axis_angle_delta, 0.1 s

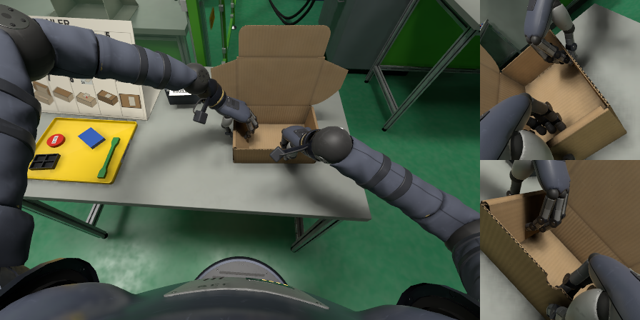R 473 -111 852, 3 1 -100, 96 29 3, 0, tips 18 39 124, 22 51 126, 7 48 124, -11 45 120, -27 49 109. L 540 39 849, 0 1 -100, -7 100 1, 34, tips 16 -27 123, 20 -73 125, 4 -79 124, -12 -85 122, -26 -83 111. Camera 115 6 1382, 53 3 -85, 6 -100 0

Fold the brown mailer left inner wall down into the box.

right position: -0.1 0.0 -1.3; rotation: -0.22 0.97 0.01 1.0; gripper: 0.0; thumb: 0.3 3.9 -2.4; index: -0.4 -2.4 -1.3; middle: -0.2 -0.9 -0.5; ring: 0.0 -0.3 -0.1; little: 0.0 0.0 0.0
left position: 0.1 -0.1 -1.2; rotation: -0.78 0.42 -0.46 0.3; gripper: 0.7; thumb: 0.1 -1.7 -0.4; index: 0.0 1.0 -0.2; middle: 0.0 1.0 0.0; ring: 0.0 1.4 0.0; little: -0.1 1.0 -0.2
